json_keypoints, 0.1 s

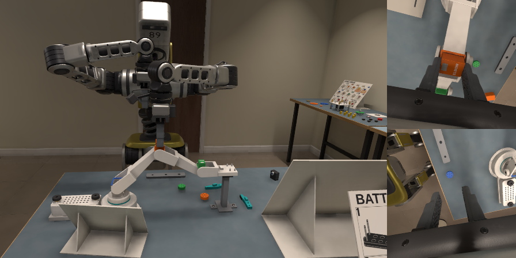R 284 -36 318, 0 0 -100, 100 -6 0, 35. L 505 15 246, 0 -1 -100, -100 0 0, 34. Base. Camera 1268 3 513, -95 14 -28, 14 99 4
{"right": {"points": [284.1, -35.8, 437.8, 257.0, -34.4, 317.7, 311.8, -37.8, 317.8]}, "left": {"points": [504.2, 16.7, 366.5, 477.7, 14.9, 246.4, 531.8, 15.0, 246.6]}, "base": [0.0, 0.0, 0.000]}

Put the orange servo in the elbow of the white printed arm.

{"right": {"points": [284.2, -35.7, 437.5, 257.1, -34.3, 317.4, 312.0, -37.7, 317.6]}, "left": {"points": [504.1, 16.7, 361.2, 482.6, 15.0, 241.1, 526.8, 15.0, 241.4]}}
